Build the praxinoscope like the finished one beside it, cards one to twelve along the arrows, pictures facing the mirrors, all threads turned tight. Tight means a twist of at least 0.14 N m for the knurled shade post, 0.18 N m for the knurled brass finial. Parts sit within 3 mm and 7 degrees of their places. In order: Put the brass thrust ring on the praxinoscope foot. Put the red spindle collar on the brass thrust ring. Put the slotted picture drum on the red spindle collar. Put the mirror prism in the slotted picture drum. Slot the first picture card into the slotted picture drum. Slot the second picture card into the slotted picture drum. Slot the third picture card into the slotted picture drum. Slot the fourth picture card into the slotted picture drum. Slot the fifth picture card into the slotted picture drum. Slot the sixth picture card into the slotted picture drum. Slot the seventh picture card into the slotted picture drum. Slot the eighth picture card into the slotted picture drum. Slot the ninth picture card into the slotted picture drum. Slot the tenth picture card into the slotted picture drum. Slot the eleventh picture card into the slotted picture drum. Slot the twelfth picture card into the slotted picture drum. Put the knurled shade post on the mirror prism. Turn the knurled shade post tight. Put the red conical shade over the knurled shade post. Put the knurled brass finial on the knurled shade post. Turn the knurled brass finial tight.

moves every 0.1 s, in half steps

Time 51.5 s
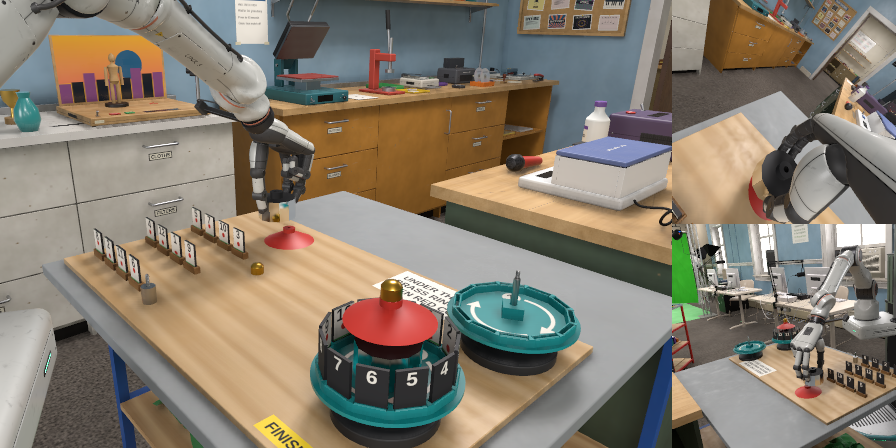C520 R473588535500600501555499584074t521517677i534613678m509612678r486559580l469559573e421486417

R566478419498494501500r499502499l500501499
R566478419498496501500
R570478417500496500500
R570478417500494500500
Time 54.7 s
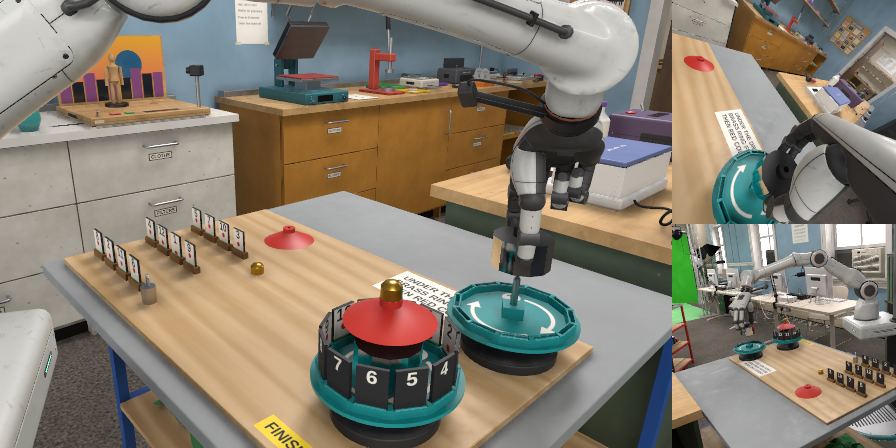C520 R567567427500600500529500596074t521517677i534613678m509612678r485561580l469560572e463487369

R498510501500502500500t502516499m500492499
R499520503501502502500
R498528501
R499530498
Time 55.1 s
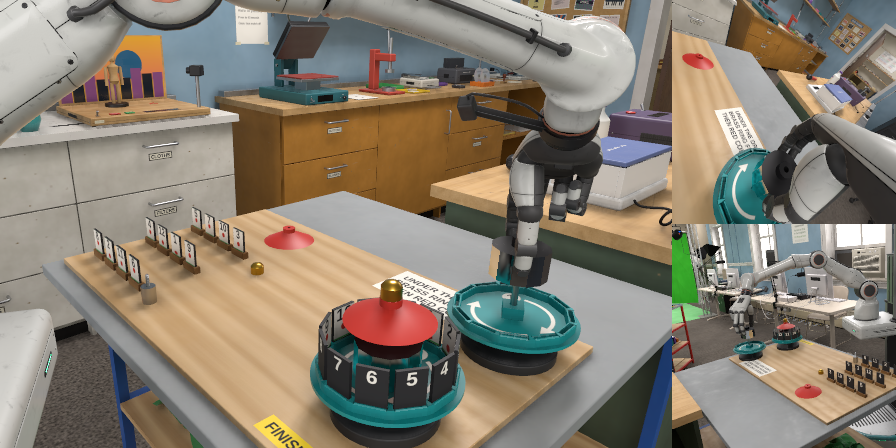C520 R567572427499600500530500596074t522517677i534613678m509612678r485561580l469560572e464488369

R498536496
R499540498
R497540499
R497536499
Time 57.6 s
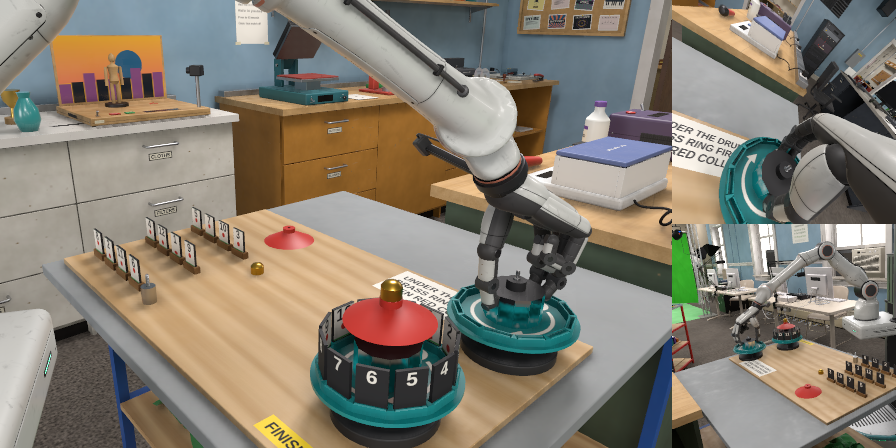C520 R567587427500600501590500544074t522517677i534613678m509612678r485561580l469560572e453477374

R497498499500500500500
Rt501512499i499493499m500494499
Rt500504500i500498500m500498500
Rt500499500i500501500m500501500
Rt500499500i500501500m500501500
Rt500498500i500502500m500502500
Rt500498500i500502500m500502500
R499498498t500495500i500506500m500507500r500499502l500499502
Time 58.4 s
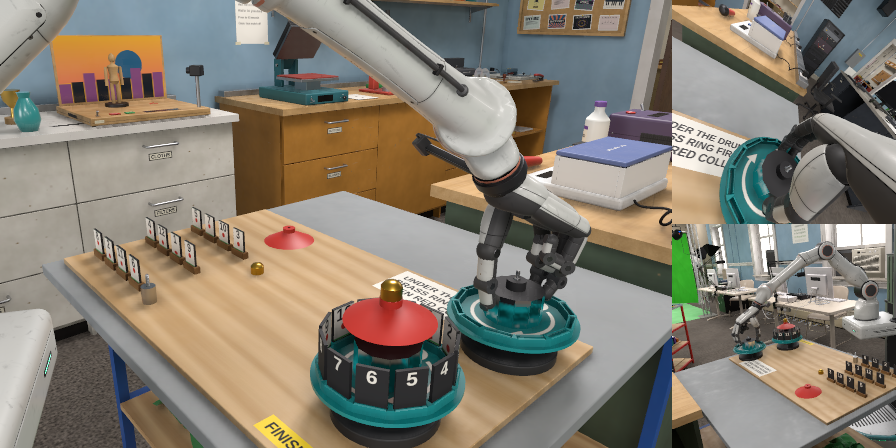C520 R567587427500600501590500544080t521514677i534616678m509615678r485561580l469560572e453477374

Rt500493500i500508500m500510500r500498506
Rt500495500m500507500r500498505l501497507
Rt500498500r500498509l502496506
Rl501498507
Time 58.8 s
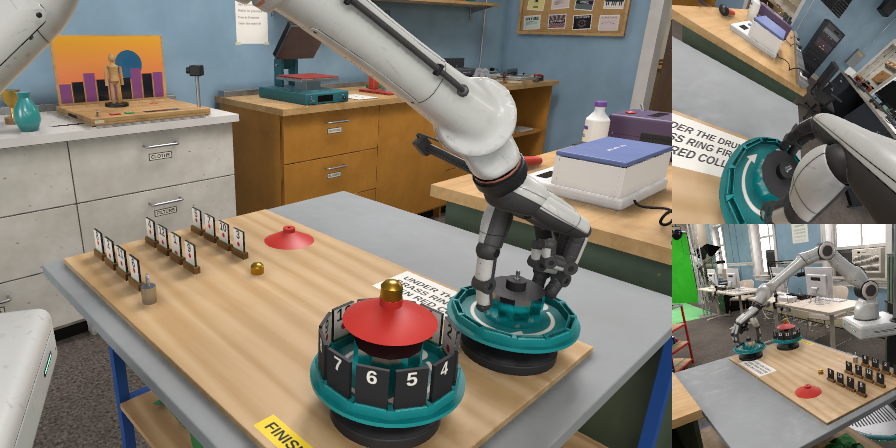C520 R567587427500600501590500544094t521508677i534623678m509624679r486558587l469556578e453477374

Rr500499506l501500505
R499492498l500501504
R499466498r500500502l501500502
R499440498
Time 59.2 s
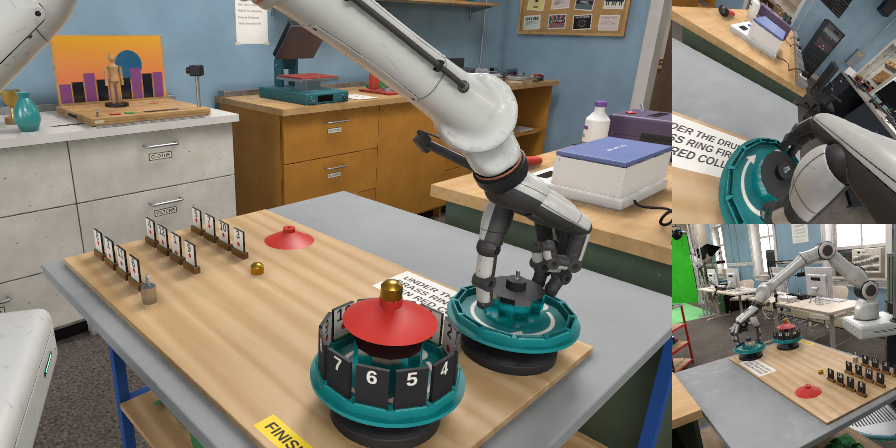C520 R567585427500600501590500544094t521508677i534624678m509624679r486557593l470556584e452477374

R499432498r500500501
R497444499
R499468498
R499488498
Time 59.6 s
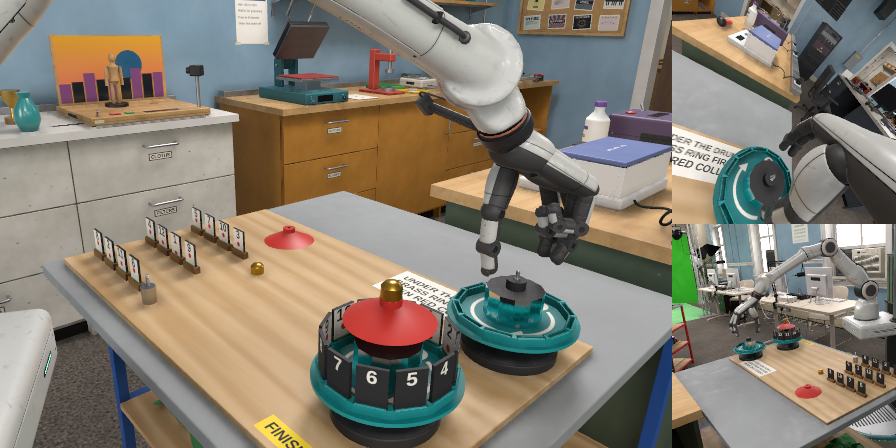C520 R567573427500600501590499544094t521508677i534624678m509624679r486557594l470556584e449473373

hold
hold
R476482510t500501500i500498500m500497500
R450468526500498500500t500507500i500492500m500491500
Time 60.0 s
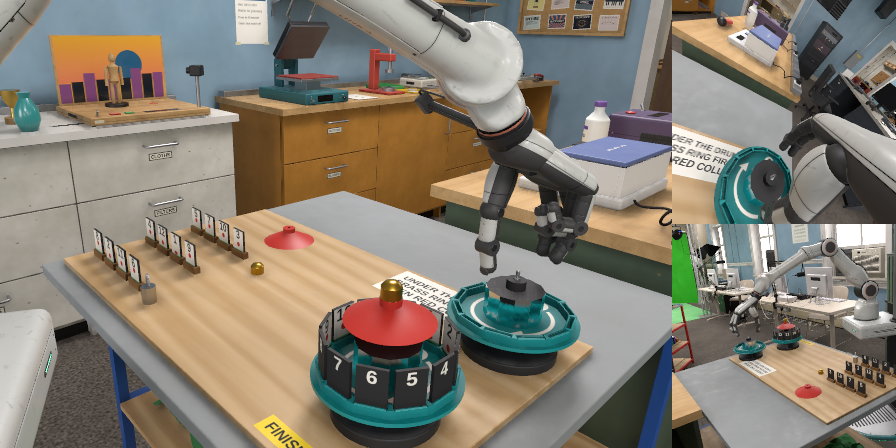C520 R566573428500600501590500544094t521509677i534623678m509624679r486557594l470556584e448472373

R425476538501494497500t500511500i500488500m500488500
R410502544t500510500i500488500m500487500
R402514550500494500500t500510500i500488500m500487500
R402512550500494500500t500509500i500488500m500487500
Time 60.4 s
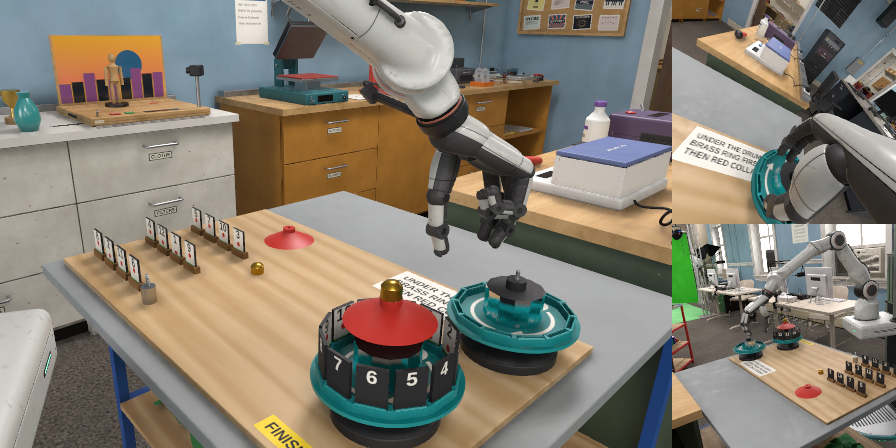C520 R548571438502600501588498547066t521521677i534608678m509607679r486557594l470556584e436465373

R401510549500494500500t500510500i500487500m500487500
R399510549500494500500t500510500i499487500m500486500
R404512549501494502500t500511500i499487500m500487500
R402512550501494502500t500511500i500494500m500493499
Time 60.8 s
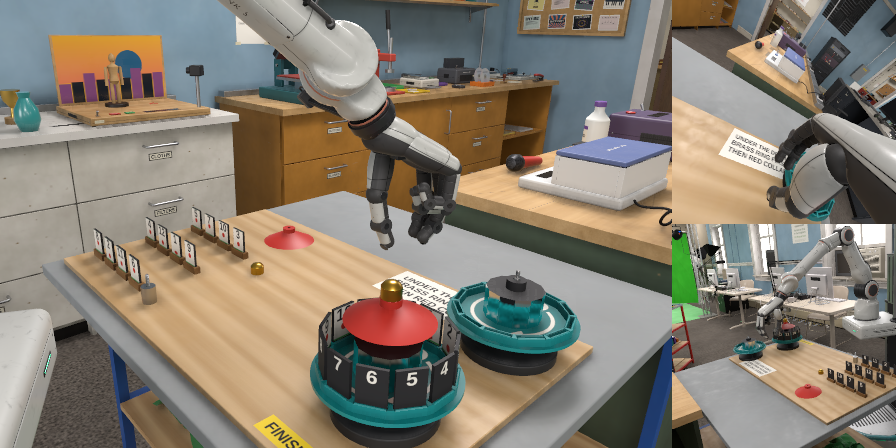C520 R526574449503600502586497551036t521533677i533591678m509590679r486557594l470556584e426460374

R402512550501494502500t500512500i500494500m500496499
R400512551502494499500t500501499i500498499m500498499
R401512549502496499500t501508497i499492498m500494498r500500498l500500499
R399512549501496502500t500503500i500499500m500499500r500500501l500500501
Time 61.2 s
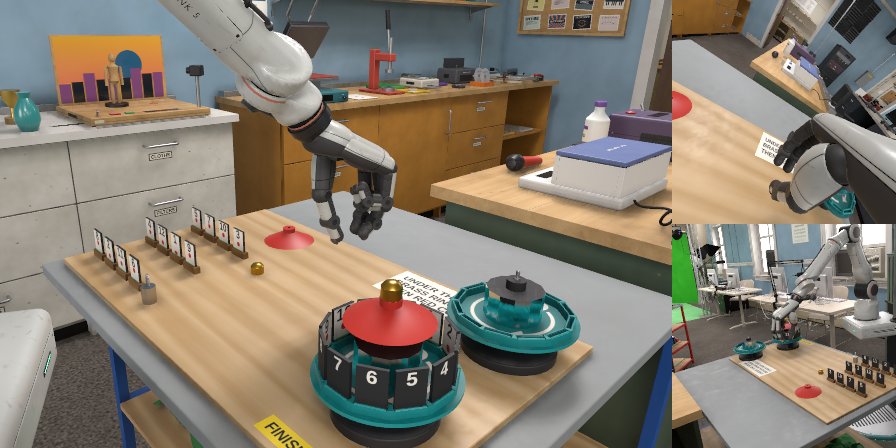C520 R505577460504600502584495554021t522542676i533585677m509584677r486557593l470556584e417457375

R402512550501494502500r500500501l500500501
R404512549501494502500t499501501r500500501
R403512548503496501500t500506498i500497499m500498499r500500499l500500499
R401514549502494499500t500502500i501500500m500501500r500500499l501500500
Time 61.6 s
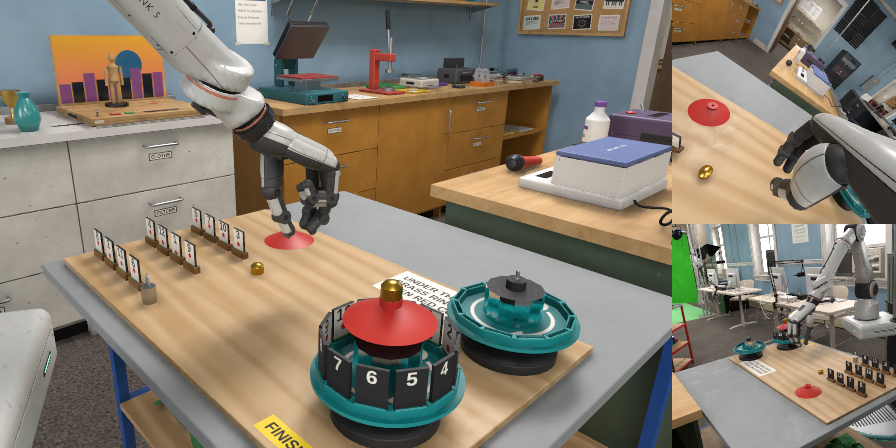C520 R483579472504600503582495557016t521547676i533585678m509584677r486557594l470556585e411456377

R403514548500494500500i500501500
R401514549501494502500
R403514548501494502500
R403512548500494500500
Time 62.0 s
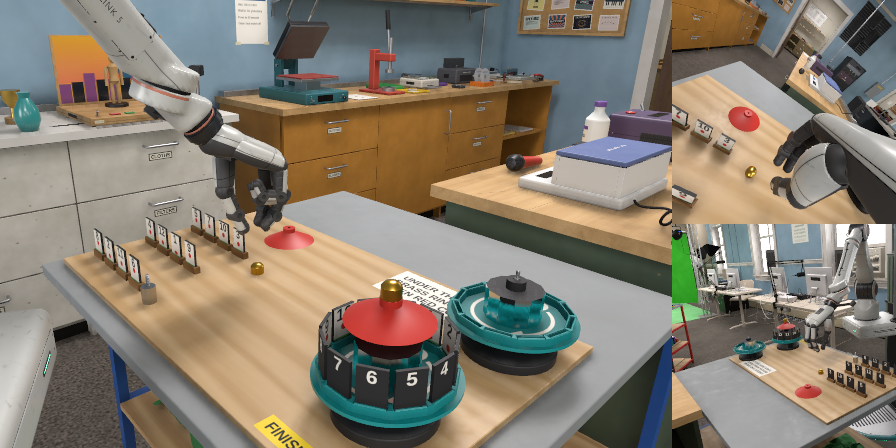C520 R462583483505600503580494560017t521547677i533585678m509585678r486557593l470556585e406457381

R404512549502494499500
R402512550503494501500
R406512548501494502500
R404512549500494500500
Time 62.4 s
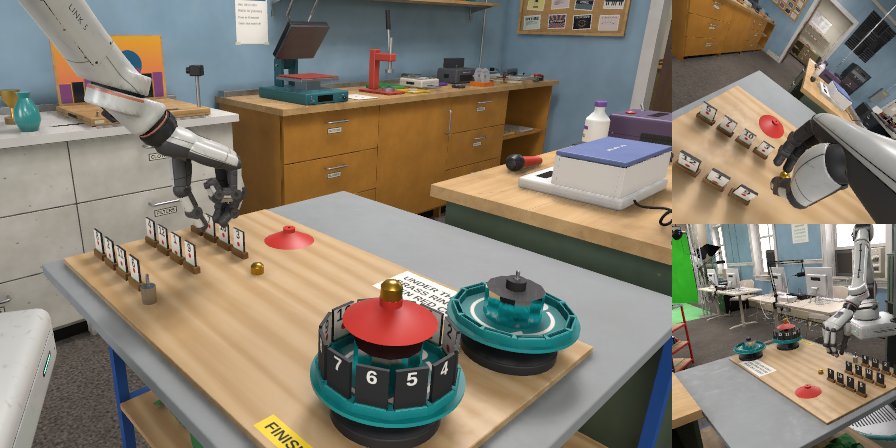C520 R441585495506600504577493564017t521547677i533585678m509585678r486557593l470556585e401459388

R405514547502496499500
R413518545503494501500
R445532528
R480546508
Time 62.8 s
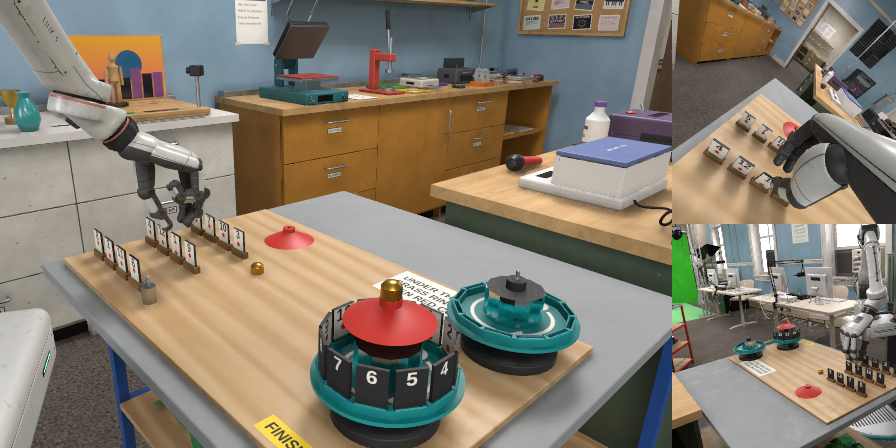C520 R423591504507600505575492566017t522547677i533585678m509585678r486557593l470556585e395463396

R497542499
R501528497
R502514499
R503506496
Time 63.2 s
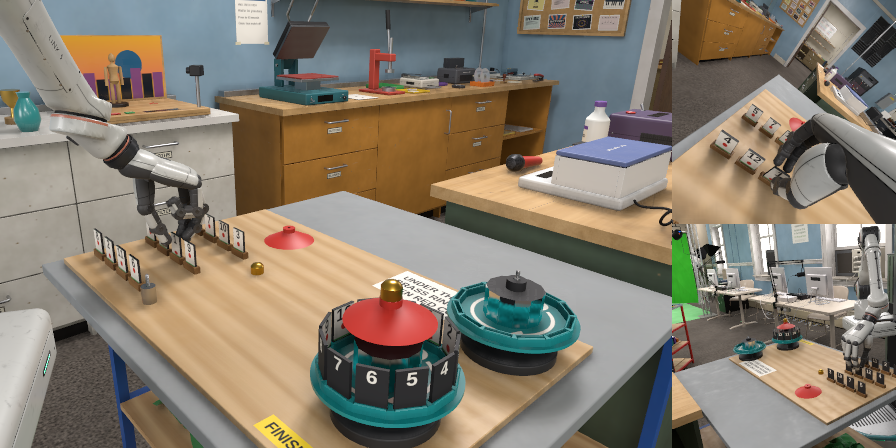C520 R422598504506600505575492566017t521547677i533585678m509585678r486557593l470556585e395465400

R501502497
hold
hold
hold
Rt500505500i500496500m500496500
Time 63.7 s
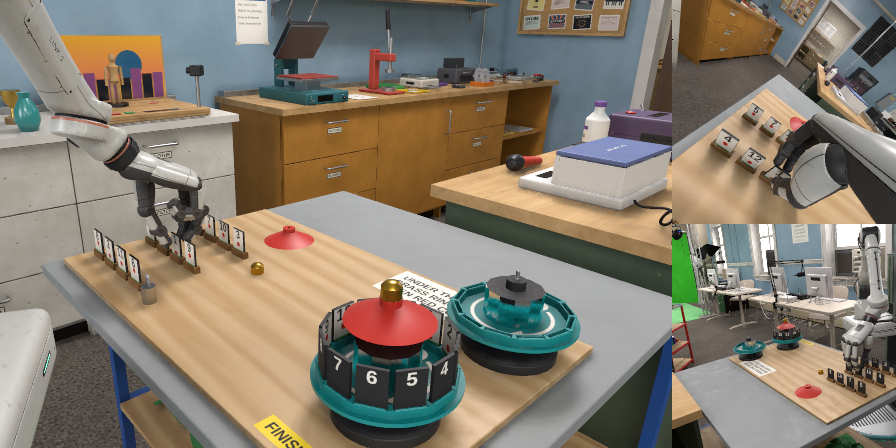C520 R422598504506600505575492566016t522548677i533585678m509585678r486557593l470556585e395466400

hold
Rt500505500i500495500m500495500
Rt500505500i500495500m500495500
Rt500505500i500495500m500495500
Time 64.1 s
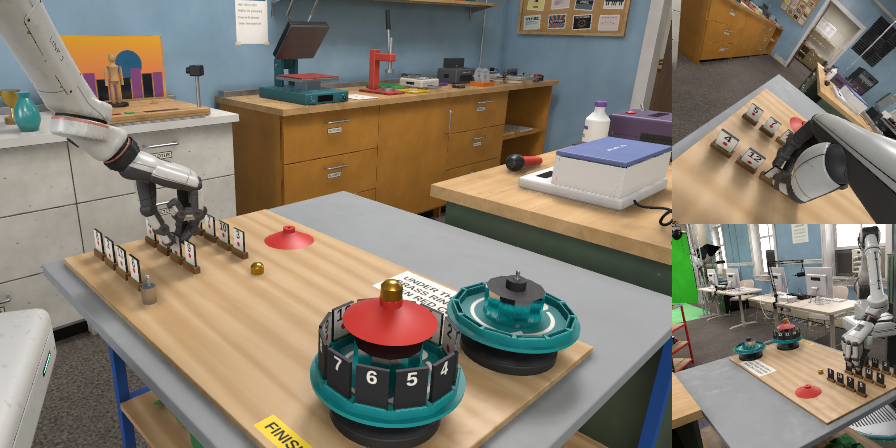C520 R422598504506600505575492566003t522554677i534579678m509579678r486557593l470556585e395466400

Rt500505500i500495500m500495500
Rt500501500i500499500m500499500
R501498497t500505498i499498499m500499499r500500499l500500499
Rt500509496i499497498m500497498r500500496l500500496
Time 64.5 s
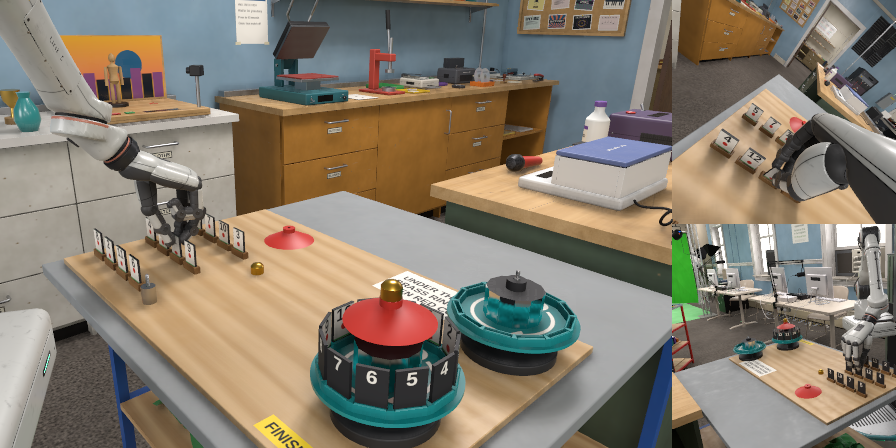C520 R422598504506600505575492566001t522555677i533577678m509578678r486557593l470556584e395465400

Rt501511496i499496498m500496497l501500496
R500488500r500500496l501501496
R500470500m499495498r500500496l501501496
R501446497r500501496
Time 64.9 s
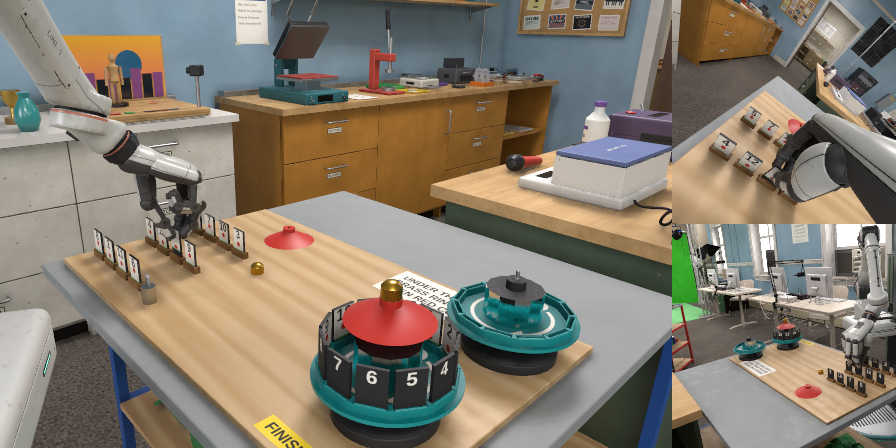C520 R422594504506600505575492566000t522556676i533577678m509577677r486557587l470557578e395464398

R503426496i499495498r500501496l500501497
R521424489500502500500m500496498r500501496l500501497
R553436477
R581460465498504501500i499496499r499501496l500501497
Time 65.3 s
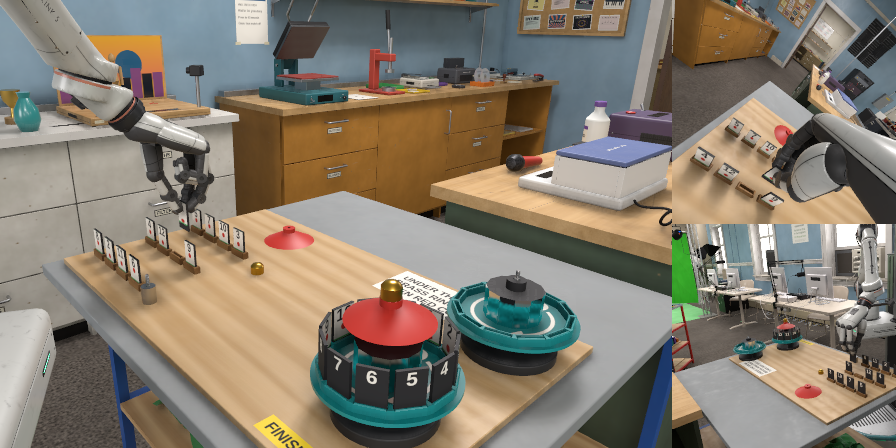C520 R430579501506600505575492565000t522556676i533577677m509577677r486558583l470558575e397459389

R594478460498506501500
R599490456
R601492455500504500500r500502499l500501499
R601492455501506497500
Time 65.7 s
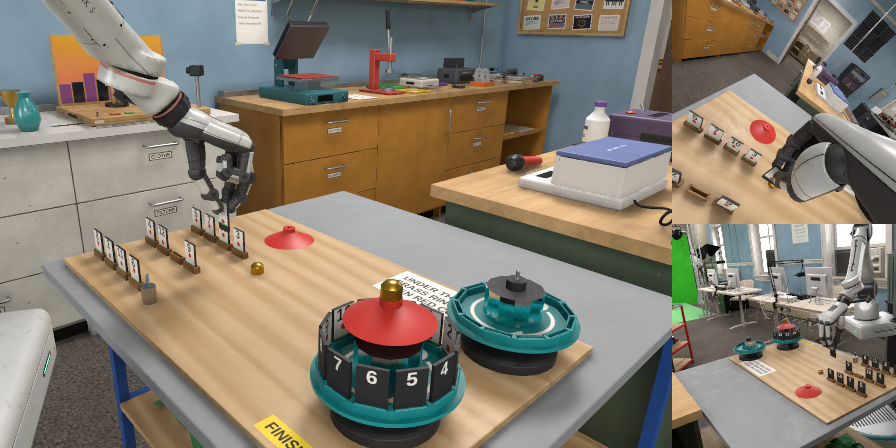C520 R452577492506600505578493563000t522556676i533577678m509577677r486559580l469559573e402457383

R599492456501506497500
R597490457499506498500r499502499
R597490457
R598492459500504500500
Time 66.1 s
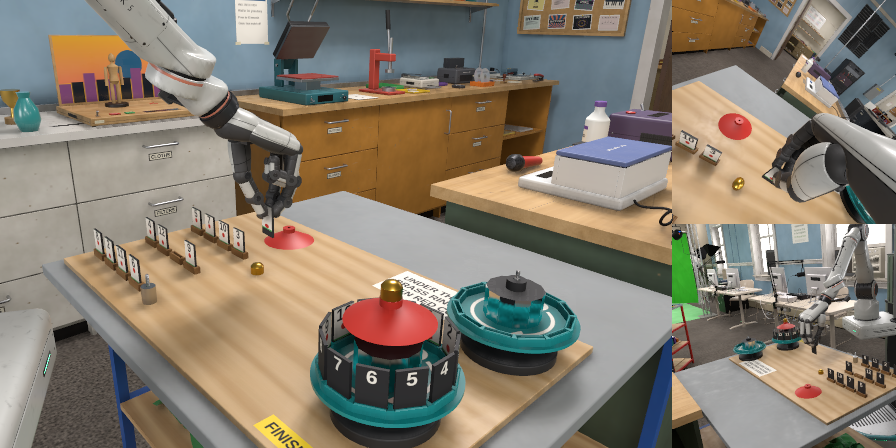C520 R474576483506600504580493560000t522556676i533577678m509577677r485561579l469560572e407457379

R601492457502506499500
R599490456501506497500
R597488457499506498500
R599490456
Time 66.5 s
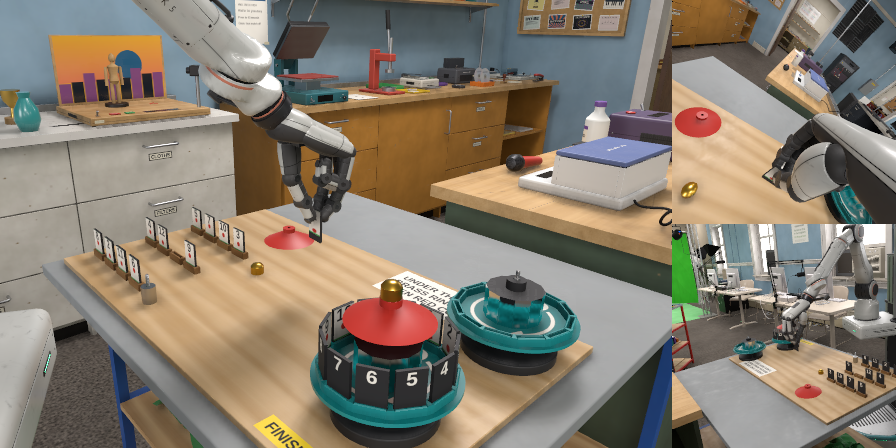C520 R496574474505600504582493557000t522556676i533577678m509577677r485561579l469560572e414457378

R601492455501504497500
R601490455501506497500
R599488456499506498500
R601488455499506498500
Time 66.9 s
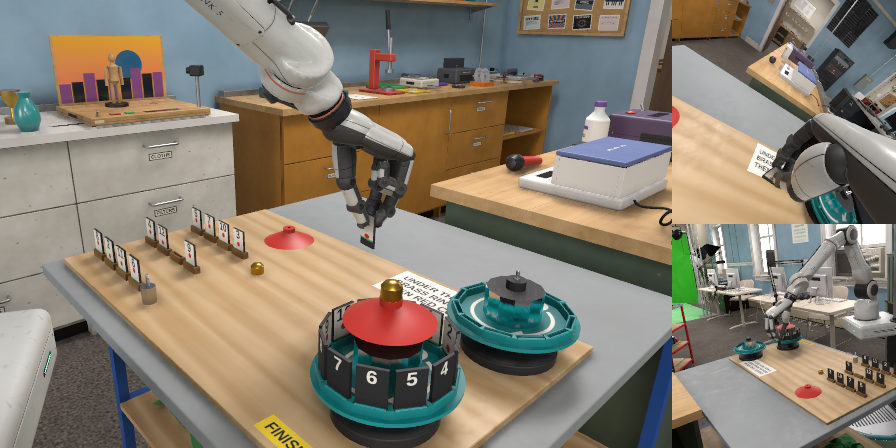C520 R518573464505600503584494554000t522556676i533577678m509577677r485561579l469560572e422460378

R597490457
R601490455501504497500
R600490453501506497500
R598490454
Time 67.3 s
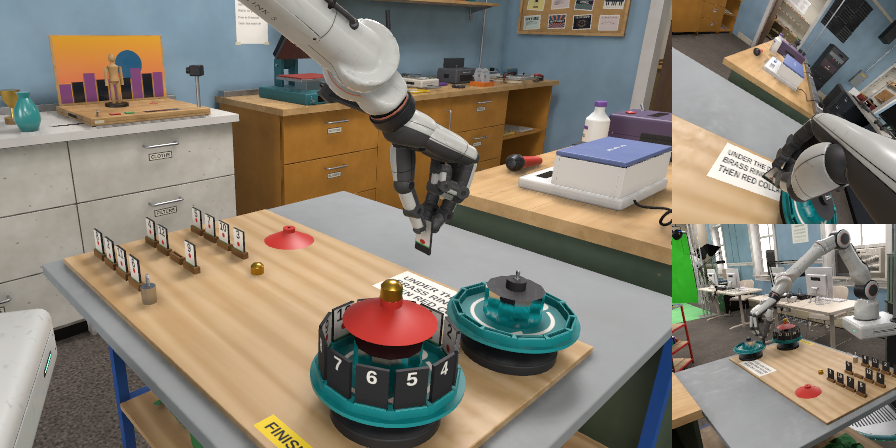C520 R540571455506600503586493551000t522556676i533577678m509577677r485561579l469560572e432464378

R597490457499504498500
R597492457499506498500
R601492455501506497500
R598490454501506497500
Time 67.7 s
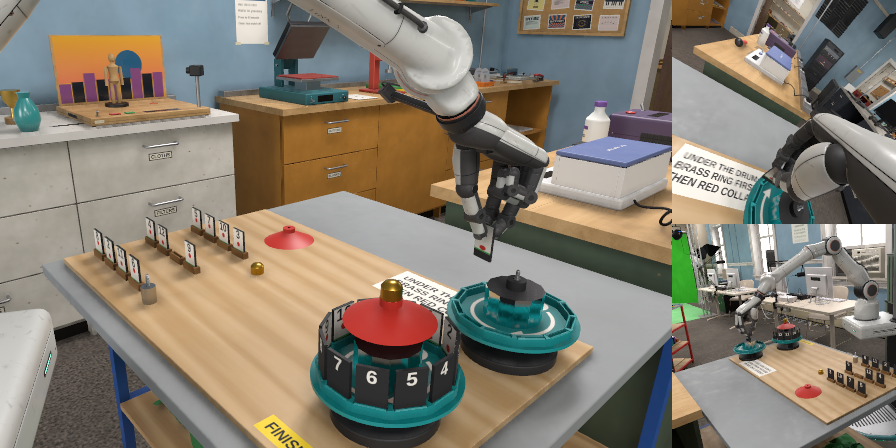C520 R562570446506600503587494548000t522556676i533577678m509577677r485561579l469560572e444472378

R596490455
R595496458501504497500
R592508460501506497500
R568524470
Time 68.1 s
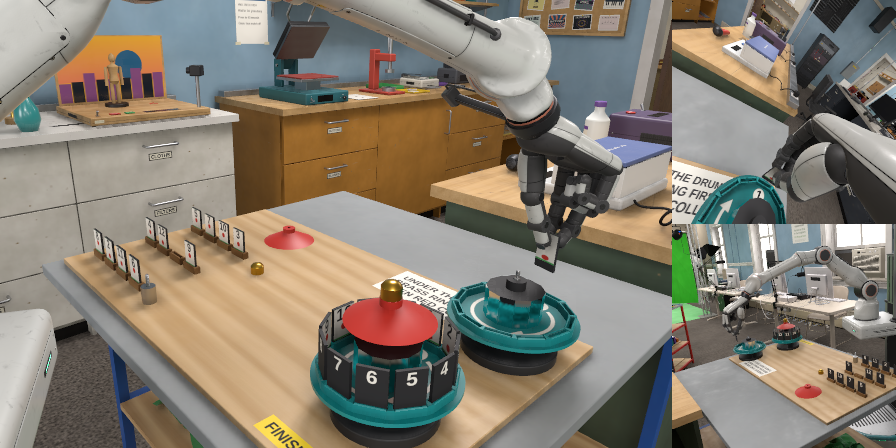C520 R583571437506600503589494546000t522556676i533577678m509577677r485561579l469560572e457483378

R532542484
R505544497501502497500
R496530502
R496518500
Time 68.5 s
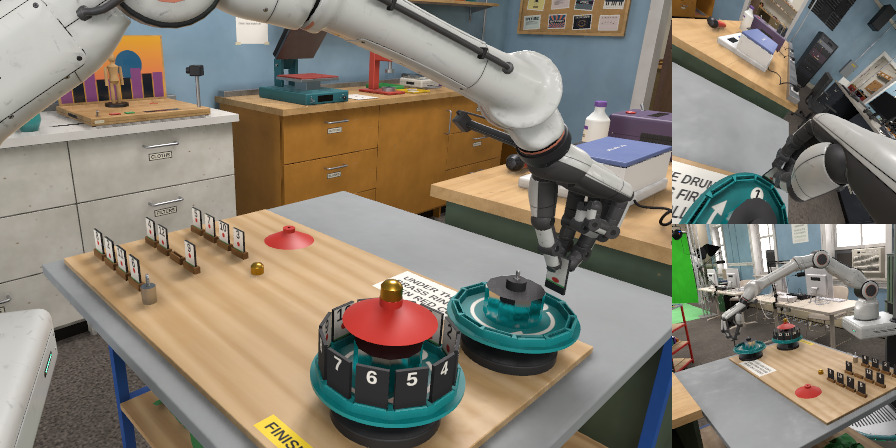C520 R585579436506600503589493545000t522556676i533577678m509577677r485561579l469560572e461488378

R497510499
R497504499499500498500
hold
hold
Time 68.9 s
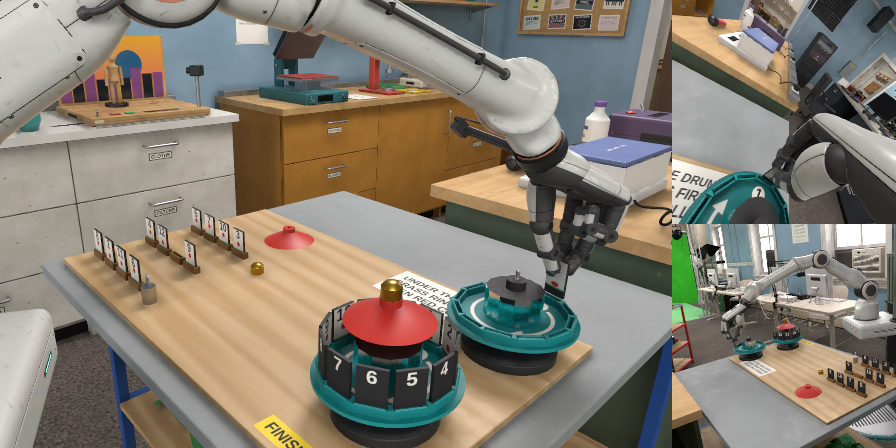C520 R585580436507600503589493545000t522556676i533577678m509577677r485561579l469560572e461488378

R499500498
R499500498
hold
hold
hold
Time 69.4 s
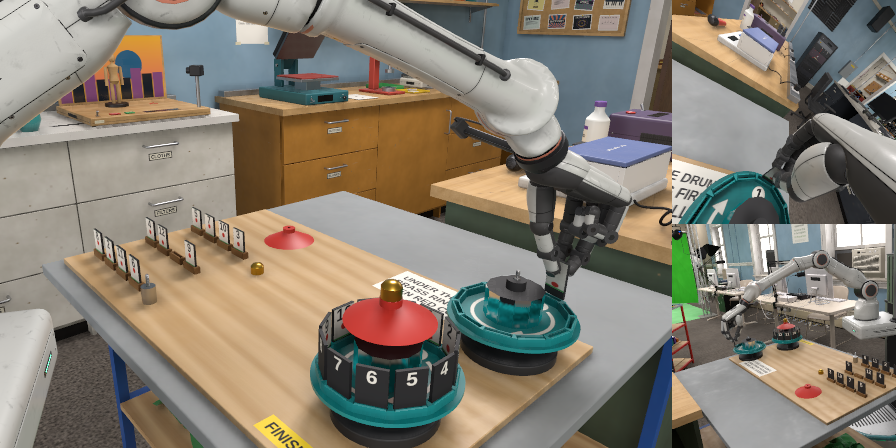C520 R585580436507600503589493545000t522556676i533577678m509577677r485561579l469560572e461488378

R496498500503496501500
R492500502503490501500
R494504501
R496508500
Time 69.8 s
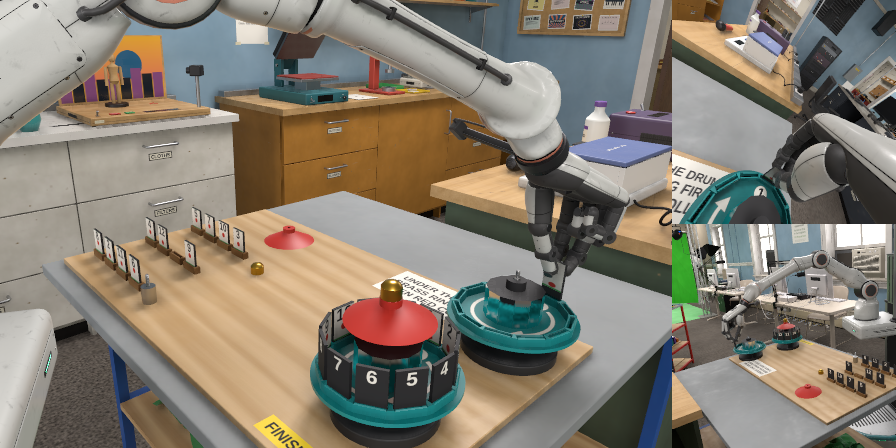C520 R584581437507600504587492549000t522556676i533577678m509577677r485561579l469560572e462488378

R497514499
R498516501502496499500
R494510505502486499500
R490500512500474500500
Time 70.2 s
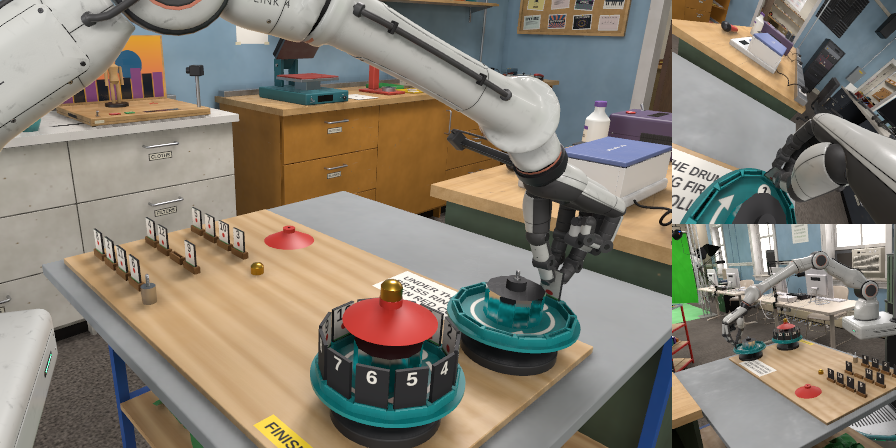C520 R584584437506600505585492553000t522556676i533577678m509577677r485561579l469560572e463489378

R486496516500468500500
R483498515501468502500
R484498513503468501500
R484498513503470501500
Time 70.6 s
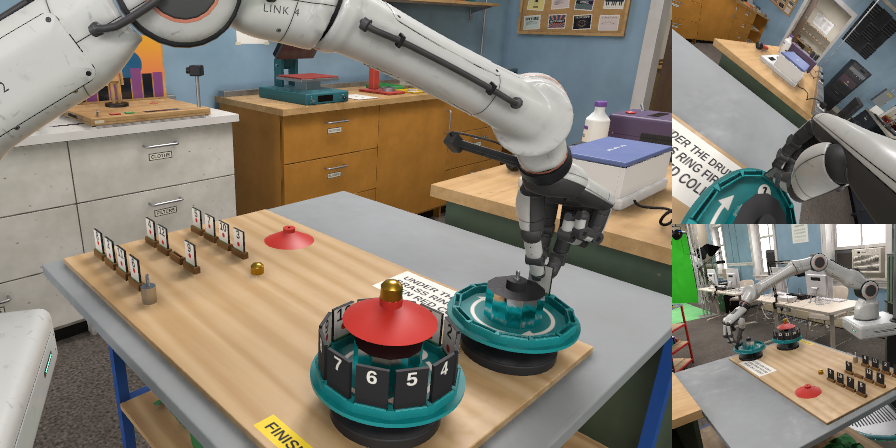C520 R581584441505600505569492572000t522556676i533577678m509577677r485561579l469560572e465492377

R483498511503470501500
R483498511501470502500
R489496505501482502500
R494498501501494502500
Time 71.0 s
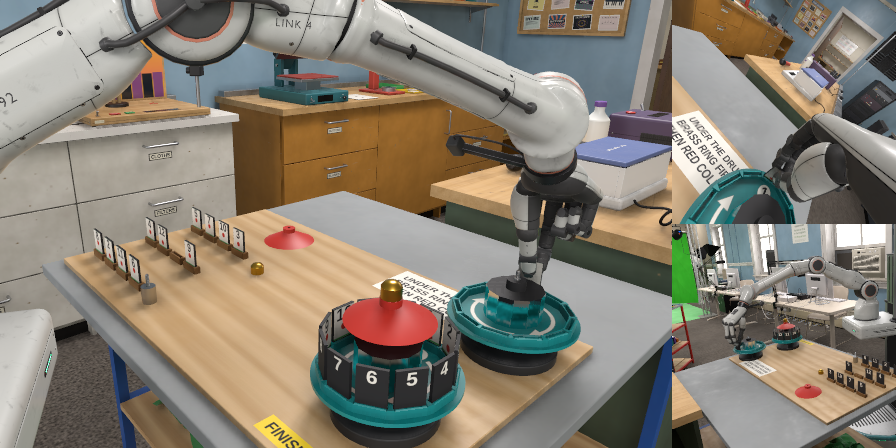C520 R578584444504600506554492584000t522556676i533577678m509577677r485561579l469560572e467495377

hold
hold
Rt501506499
Rt500502500i500499500m500499500
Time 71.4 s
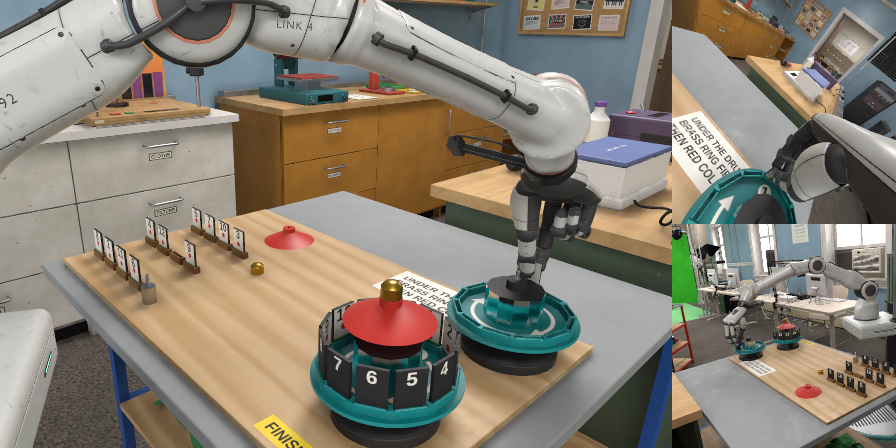C520 R577584444503600507553492584000t522556676i533577678m509577677r485561579l469560572e467496376

Rt500499500i500501500m500501500
Ri500502500m500502500
R499498498t500498500i500502500m500502500
Rt500498500i500503500m500502500
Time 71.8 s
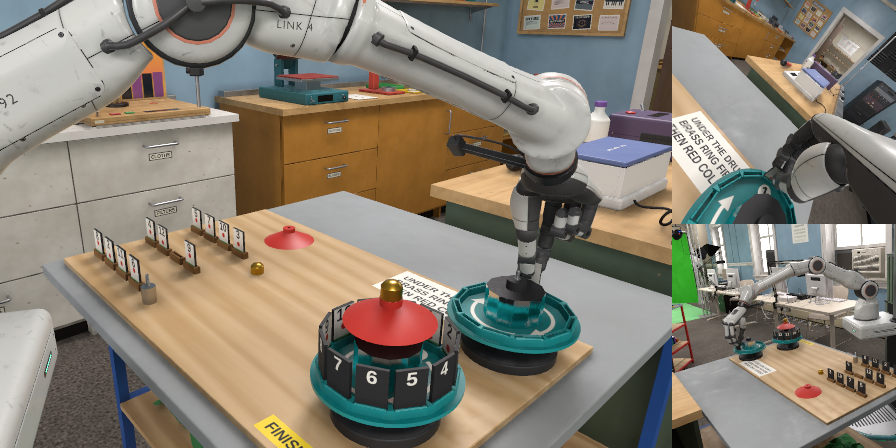C520 R578584444503600507554493584004t521554677i533580678m509579678r485561579l469560572e467496376

Rt500494500i500505500m500505500r500499502l500499502
Ri500505500m500505500l500500504
Rr500497508l500498505
Rr500498505l502497508
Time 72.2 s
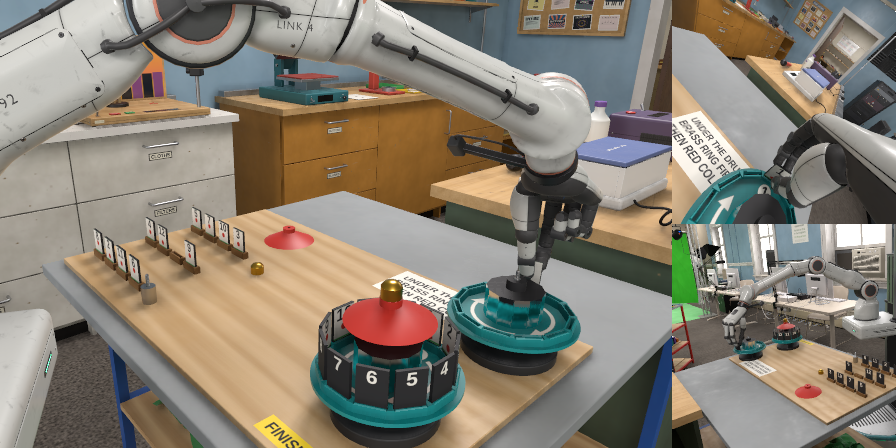C520 R578584444503600507554492584015t521549677i533585678m509585678r485558585l468558577e467496376

Rt500499500r501496506
Rr501498505l501498504
R497492499l500500503
R494466501r500500503
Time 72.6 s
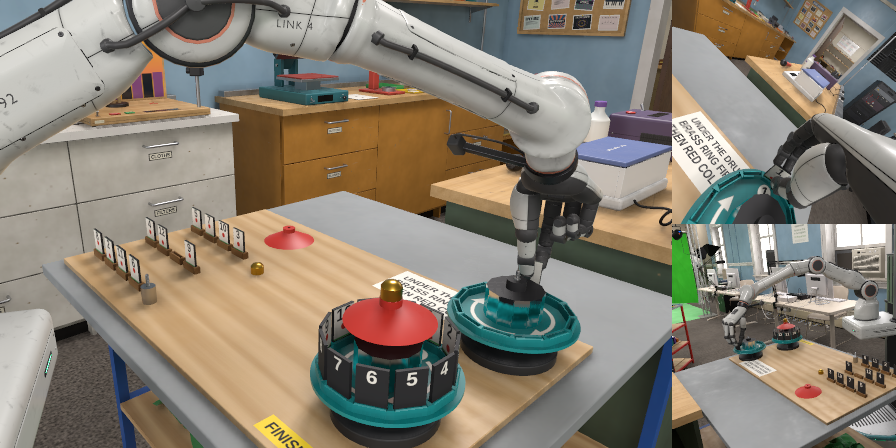C520 R577583444503600507554493584016t521548677i533585678m509585678r487556591l469556583e467496376

R483446506r499501502l501500502
R452458525500502500500r499501502
R422488545500504500500
R407502555500504500500
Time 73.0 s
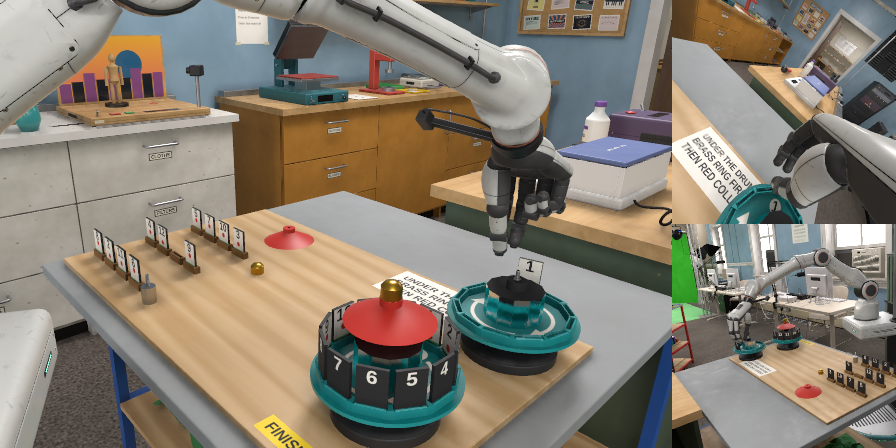C520 R565576451504600507555492583016t521548677i533585678m509585678r486557593l470555585e460486378

R406502553500504500500
R408502552498504501500
R404502554498504501500
R406502553500504500500
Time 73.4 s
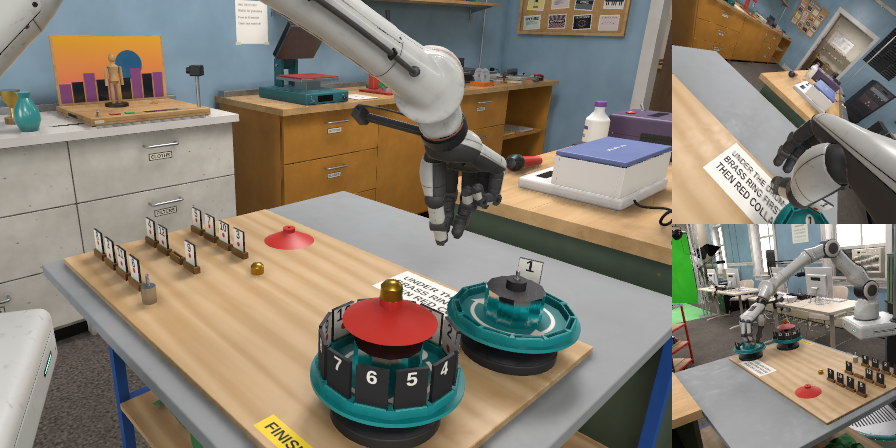C520 R545577463505600507558492581016t521548677i533585678m509585678r486557593l470555585e447475381

R407502550500504500500
R406502548
R406502548500502500500
R404502545500504500500
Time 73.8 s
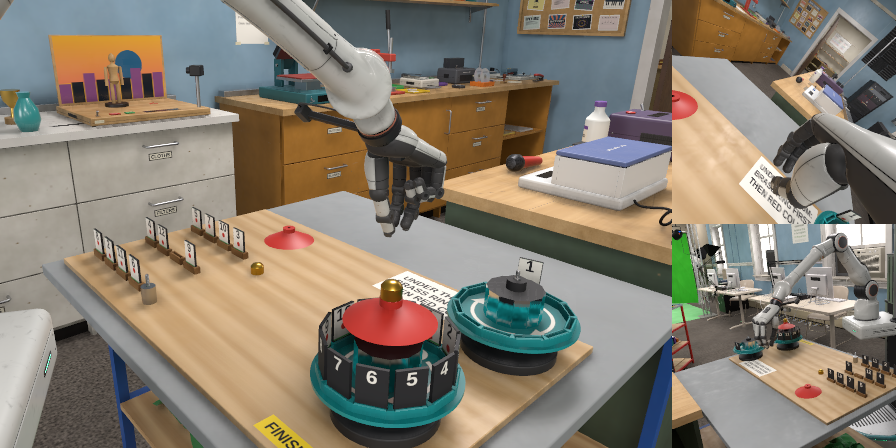C520 R525578474505600507561491579016t521548677i533585678m509585678r486557593l470555585e436468384

R400502542501504502500
R401502540499504503500
R402502537
R410500531500502500500
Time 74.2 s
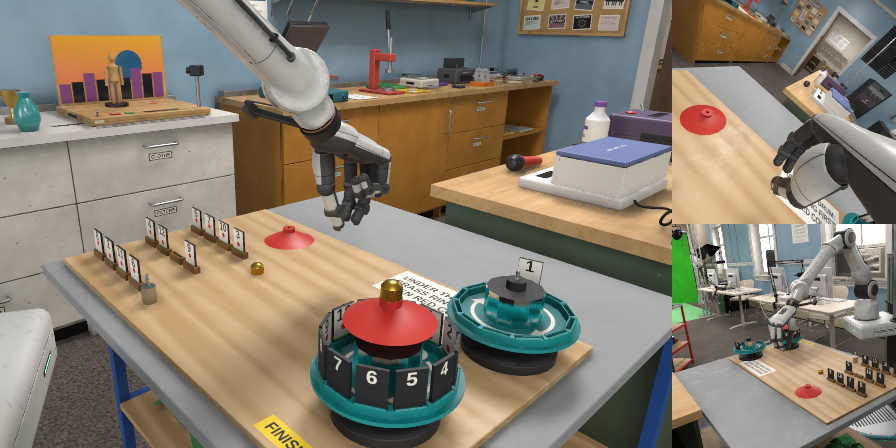C520 R503579483505600506563492577016t521548677i533585678m509585678r486557593l470555585e426464385

R417500522501504502500
R424500519501504502500
R426500518
R421500518500502500500
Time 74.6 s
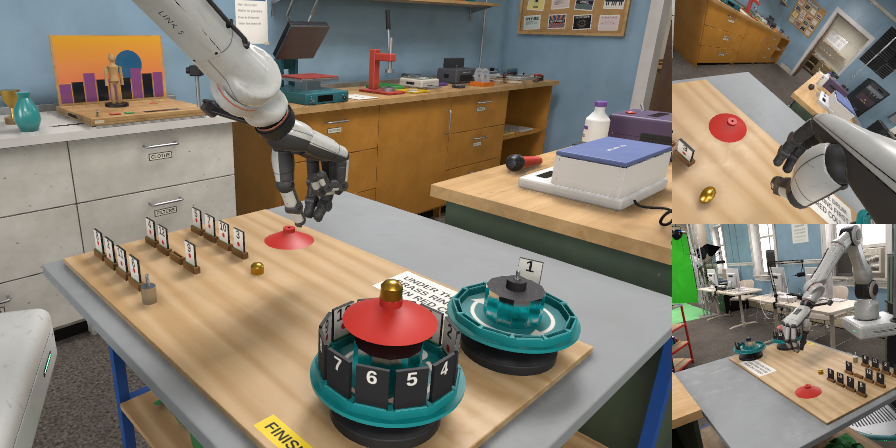C520 R487580488506600507564491576016t521548677i533585678m509585678r486557593l470555585e418461385

R421500516498504501500
R412502513499504503500
R405502513501504502500
R402504510500504500500
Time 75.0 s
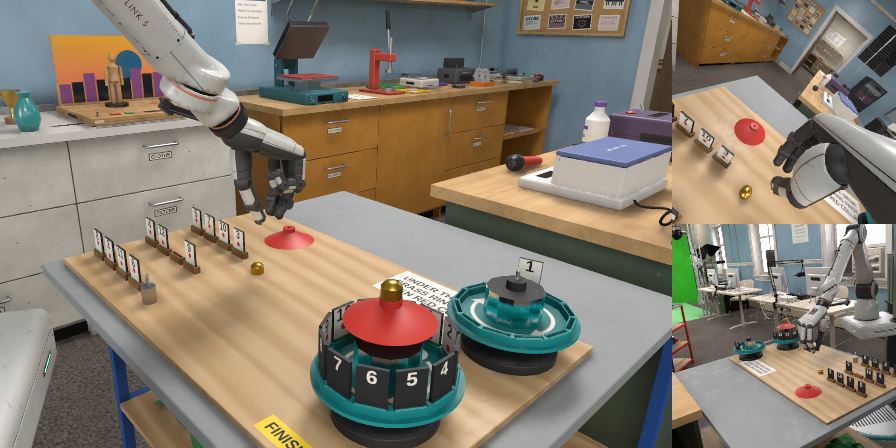C520 R468580491506600506567492574016t521548677i533585678m509585678r486557593l470555585e411459384

R395504509500504500500
R391504507501504502500
R393504506501504502500
R395504505498504501500
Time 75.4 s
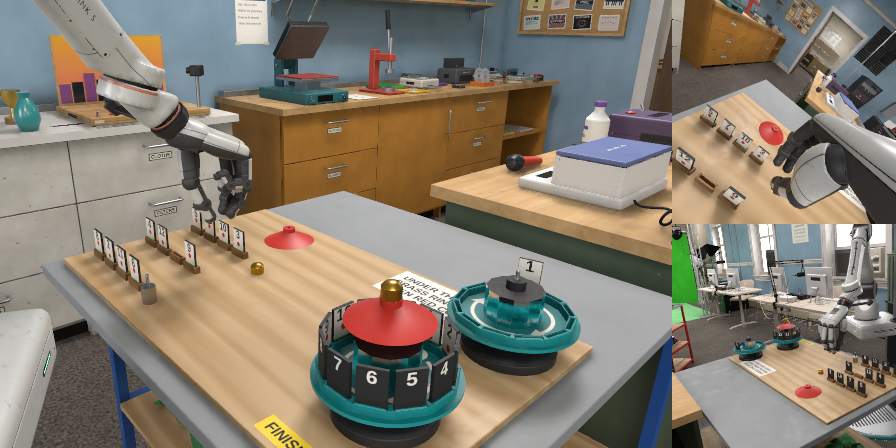C520 R444581493506600507569491571016t521548677i533585678m509585678r486557593l470555585e403457382

R393504506498504501500
R395504505499504503500
R395504505499504503500
R395502505
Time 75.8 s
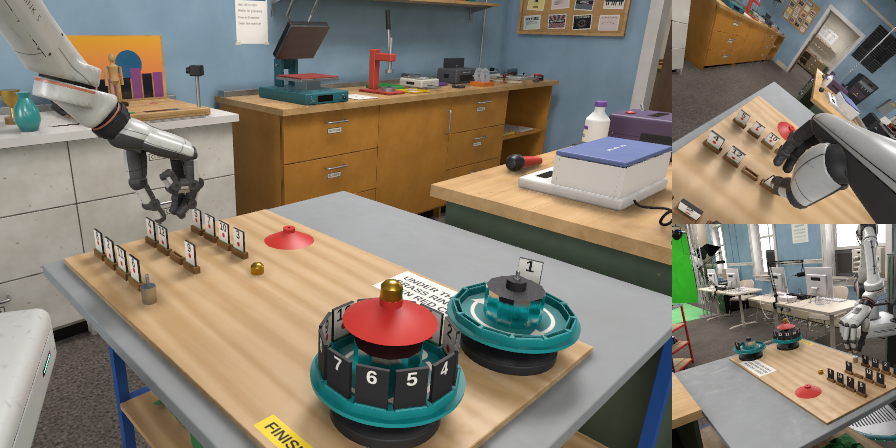C520 R420582495507600506572491569016t521548677i533585678m509585678r486557593l470555585e396457383

R395504507498504501500
R397504506
R399510505499502503500
R419530504499504503500
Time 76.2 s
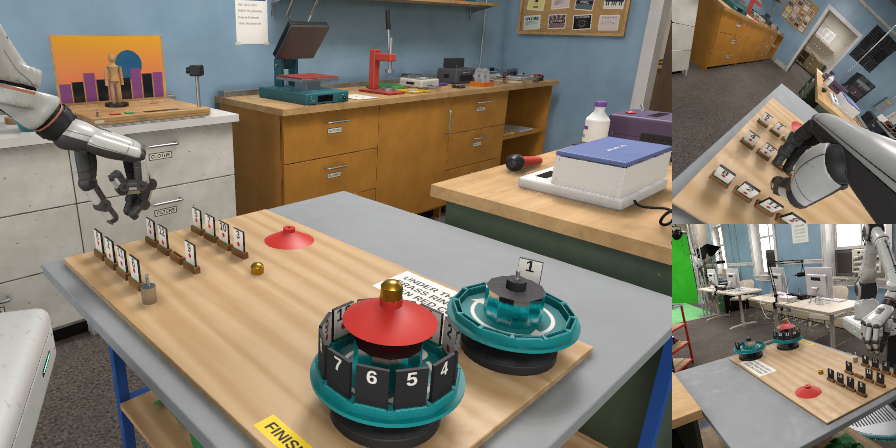C520 R398584496507600506574490567016t521548677i533585678m509585678r486557593l470555585e388458386

R441550503
R471558501
R493550499
R501536497
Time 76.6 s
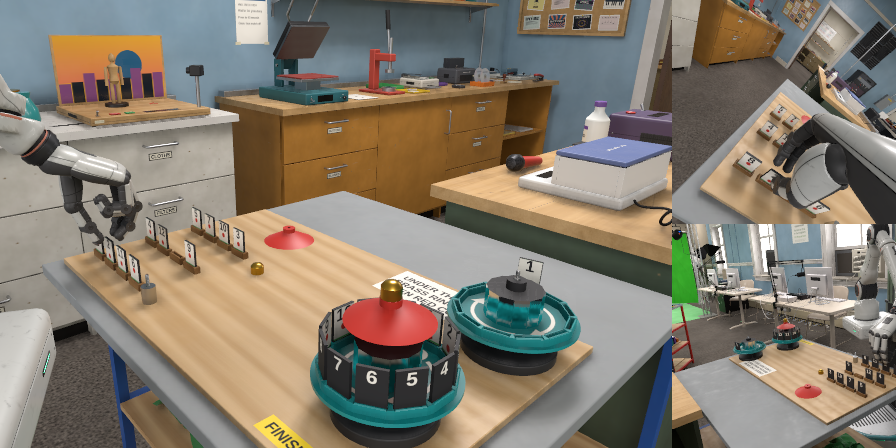C520 R392595497507600505574491566016t521548677i533585678m509585678r486557593l470555585e384462394

R503522496
R502510499
R502504499
hold
